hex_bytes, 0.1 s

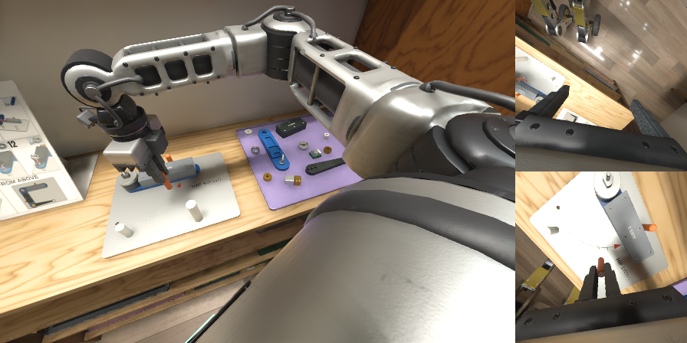R -221 317 258, 1 100 0, 1 0 100, 13. L -404 80 -92, 0 100 0, -74 0 -67, 110. Base. Head -42 50. Camera 434, 0 77 64, 100 0 0

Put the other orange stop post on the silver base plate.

92C75E80B800800800FFF800800800800800800000800800800800800
